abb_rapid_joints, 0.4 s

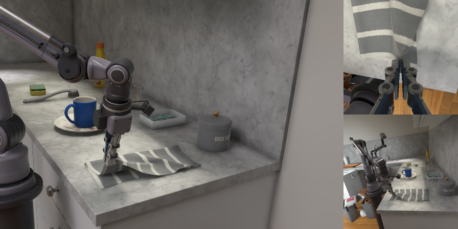R joints 42 -12 117 12 99 -41, 218 -132 72, 2 26 -97, -1 -97 -26, 2. Camera -125 -877 452, 55 78 -30, 83 -56 6
MoveAbsJ [42.1,-12.5,117.2,12.0,99.3,-40.7], vmax, fine, tool0;
g_MoveTo 2.1;

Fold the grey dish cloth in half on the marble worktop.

MoveAbsJ [48.5,-7.6,124.1,16.4,105.1,-42.5], vmax, fine, tool0;
g_MoveTo 0.0;
